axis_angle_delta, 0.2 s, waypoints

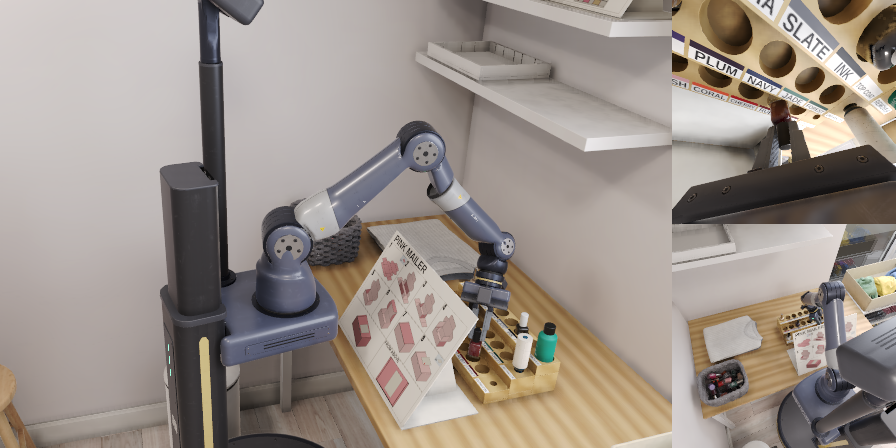R 462 -239 98, -39 -35 -85, 67 -74 0, 17. Base. Camera -482 -1271 1034, 42 80 -44, 89 -45 4

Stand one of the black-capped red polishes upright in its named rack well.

position: -0.1 0.0 -0.4; gripper: 1.3
base: 0.0 0.0 0.0
